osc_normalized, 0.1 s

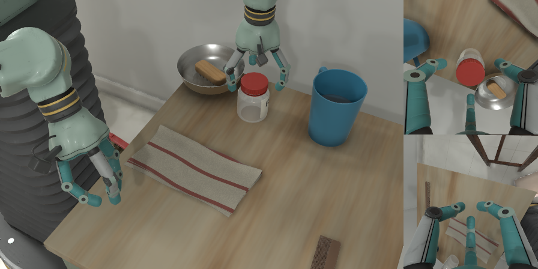R 569 -260 159, 46 -16 -88, -83 26 -48, 26, tips 0 -21 147, 19 11 147, -18 11 146. L 641 166 115, 0 0 -100, -52 -85 0, 99, tips 0 57 147, 50 -29 146, -50 -29 147. Camera 922 -551 759, -34 58 -74, 87 48 -2

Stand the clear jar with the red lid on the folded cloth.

[0.000, 0.000, 0.000, 0.000, 0.000, 0.000, 0.63, 0.000, 0.000, 0.000, 0.000, 0.000, 0.000, 0.000, 0.000, 0.000, 0.001, 0.002, -0.020, 0.000, 0.000, 0.000, -0.33, 0.000, 0.000, 0.000, 0.000, 0.000, 0.000, 0.000, 0.000, 0.000]
